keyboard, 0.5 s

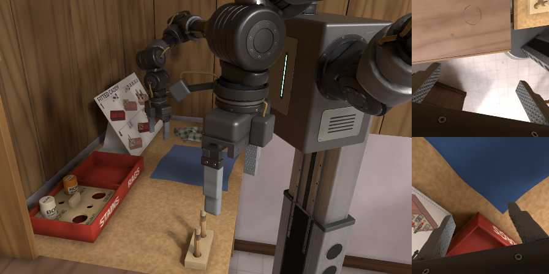R -167 534 1176, 0 100 0, 70 0 -71, 78. L 48 264 409, 0 100 0, 52 0 86, 110. Base. Camera 683, 1 42 91, 100 -3 0

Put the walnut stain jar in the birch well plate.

R> d95 r1 w103 e20 x3
